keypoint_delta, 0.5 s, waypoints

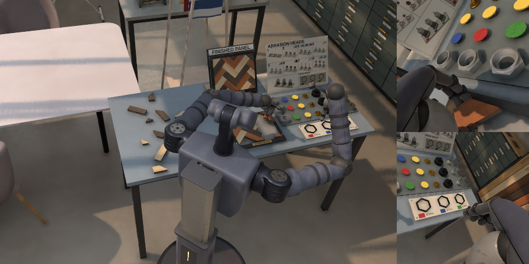R 637 1170 1288, 0 100 0, 52 0 85, 96, tips 15 -12 123, 21 106 124, 4 106 125, -13 107 122, -28 104 102. L 466 1491 1588, 2 100 4, -45 4 -89, 30, tips 15 -22 124, 24 -67 125, 7 -68 125, -10 -43 56, -22 -42 51. Base. Camera 1530, 3 72 69, 100 -5 0

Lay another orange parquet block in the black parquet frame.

R500500500t500500500 L488508479528499551514488524t502482496i499509498m499508498r500500500l501501501 B500500500
